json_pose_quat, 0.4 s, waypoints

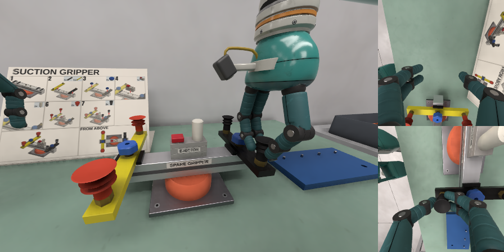R 307 -220 128, -5 -3 -100, 97 -25 -4, 15, tips 0 -16 144, 12 14 146, -12 18 146. L 484 173 156, 0 0 -100, 97 -25 0, 69, tips 0 44 145, 12 -43 147, -12 -43 147. Base. Head -24 20. Camera 193 -38 227, 86 -38 -34, -41 -91 0
{"right": {"position": [0.307, -0.220, 0.128], "rotation": [0.006, -0.791, -0.611, 0.029], "gripper": 0.015, "thumb": [0.000, -0.016, 0.144], "index": [0.012, 0.014, 0.146], "middle": [-0.012, 0.018, 0.146]}, "left": {"position": [0.484, 0.173, 0.156], "rotation": [0.000, -0.792, -0.611, 0.000], "gripper": 0.069, "thumb": [0.000, 0.044, 0.145], "index": [0.012, -0.043, 0.147], "middle": [-0.012, -0.043, 0.147]}, "base": [0.000, 0.000, 0.000], "head": [-0.421, 0.350]}

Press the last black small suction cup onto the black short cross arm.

{"right": {"position": [0.307, -0.220, 0.130], "gripper": 0.000, "thumb": [0.000, 0.005, 0.135], "index": [0.012, -0.004, 0.138], "middle": [-0.012, -0.002, 0.137]}, "left": {"position": [0.484, 0.172, 0.157], "gripper": 0.070, "index": [0.012, -0.043, 0.146], "middle": [-0.012, -0.043, 0.146]}}
